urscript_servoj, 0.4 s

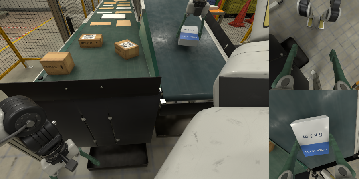R joints 16 135 -22 65 -51 55 -30, 484 -820 949, 5 -5 -100, -88 -48 -2, 104. L joints 121 0 -98 82 -84 15 172, 456 -5 649, -38 0 -92, 0 100 0, 124. Torso joints 223. Camera 237 -62 1212, 48 -54 -69, -75 -66 0
servoj([0.2712, 2.3505, -0.3883, 1.1352, -0.8934, 0.9575, -0.5181]) # right
rq_move(41) # right
servoj([2.1164, -0.0044, -1.7151, 1.4387, -1.4617, 0.2631, 3.0101]) # left
rq_move(0) # left
set_torso([0.223])

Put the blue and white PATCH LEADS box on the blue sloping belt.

servoj([0.2035, 2.2823, -0.5327, 0.9315, -0.7245, 1.0673, -0.7659]) # right
rq_move(49) # right
